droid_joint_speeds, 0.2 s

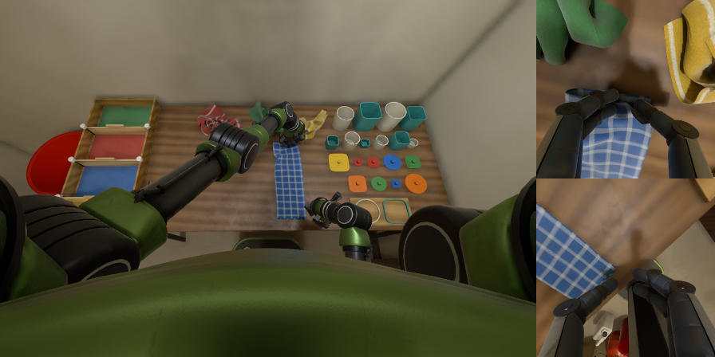R joints 7 -41 129 35 -67 116, 248 -182 87, 0 0 -100, -66 -75 0, 18, tips 0 -19 146, 12 17 147, -12 17 146. L joints -27 47 15 41 -48 98, 611 -102 18, 1 7 -100, 9 -99 -7, 21, tips 0 19 145, 12 -17 147, -12 -19 146. Torso joints 726. Base. Head 0 69. Camera 88 -1 905, 36 0 -93, 0 -100 0

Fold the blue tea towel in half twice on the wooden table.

[0.00, 0.00, 0.00, 0.00, 0.00, 0.00, 0.85, 0.000, 0.000, 0.000, 0.000, 0.000, 0.000, 0.000, 0.000, 0.000, 0.00, -0.25, 0.51, -0.11, -0.12, 0.25, 0.84, 0.000, 0.000, 0.000, 0.000, 0.000, 0.000, 0.000, 0.000, 0.000, 0.000, 0.000, 0.000, 0.00, 0.00, 0.00]
